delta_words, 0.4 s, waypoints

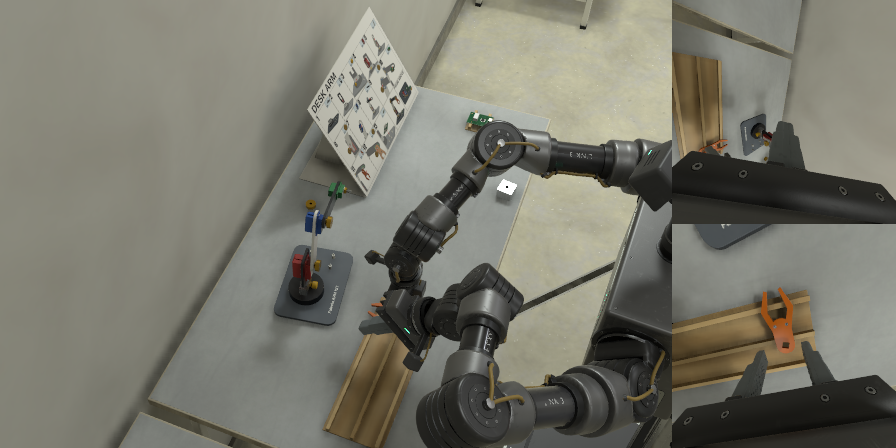R 95 1593 1018, 0 100 -1, 39 1 92, 48. L 12 1310 799, -72 64 27, -56 -77 31, 0. Base. Camera 1657, -3 78 62, 100 3 0

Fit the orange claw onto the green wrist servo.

R down 34 away 1 tipaway 0 L right 0 open 1 B500500500
